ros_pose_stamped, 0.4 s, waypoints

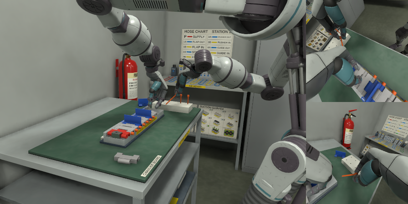R 568 -19 139, 25 21 -94, 85 -52 11, 0, tips 21 43 153, 24 70 155, 9 56 79. L 557 152 104, -5 40 -91, -13 90 41, 15, tips 21 -33 153, 23 -82 155, 9 -54 91. Base. Camera -385 861 424, 77 -58 -25, -59 -80 2
right_pose: {position: {x: 0.5681, y: -0.0190, z: 0.1393}, orientation: {x: -0.856, y: -0.489, z: -0.164, w: 0.028}}
right_gripper: {position: 0.0000}
right_thumb: {thumb_x: 0.0211, thumb_y: 0.0431, thumb_z: 0.1530}
right_index: {index_x: 0.0243, index_y: 0.0700, index_z: 0.1550}
right_middle: {middle_x: 0.0088, middle_y: 0.0561, middle_z: 0.0788}
left_pose: {position: {x: 0.5566, y: 0.1516, z: 0.1041}, orientation: {x: 0.070, y: -0.975, z: -0.208, w: 0.012}}
left_gripper: {position: 0.0146}
left_thumb: {thumb_x: 0.0209, thumb_y: -0.0330, thumb_z: 0.1534}
left_index: {index_x: 0.0230, index_y: -0.0819, index_z: 0.1550}
left_middle: {middle_x: 0.0090, middle_y: -0.0541, middle_z: 0.0906}
base: {forward: 0.0000, left: 0.0000, turn_left: 0.000}

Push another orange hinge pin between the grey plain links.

right_pose: {position: {x: 0.5223, y: 0.0165, z: 0.1214}, orientation: {x: -0.872, y: -0.397, z: -0.271, w: 0.088}}
right_gripper: {position: 0.0005}
right_thumb: {thumb_x: 0.0230, thumb_y: 0.0522, thumb_z: 0.1507}
right_index: {index_x: 0.0253, index_y: 0.0616, index_z: 0.1524}
right_middle: {middle_x: 0.0088, middle_y: 0.0562, middle_z: 0.0789}
left_pose: {position: {x: 0.5946, y: 0.1317, z: 0.1298}, orientation: {x: 0.181, y: -0.969, z: -0.169, w: 0.011}}
left_gripper: {position: 0.0082}
left_thumb: {thumb_x: 0.0215, thumb_y: -0.0382, thumb_z: 0.1529}
left_index: {index_x: 0.0235, index_y: -0.0780, index_z: 0.1545}
left_middle: {middle_x: 0.0080, middle_y: -0.0542, middle_z: 0.0926}
base: {forward: 0.0001, left: 0.0001, turn_left: 0.000}
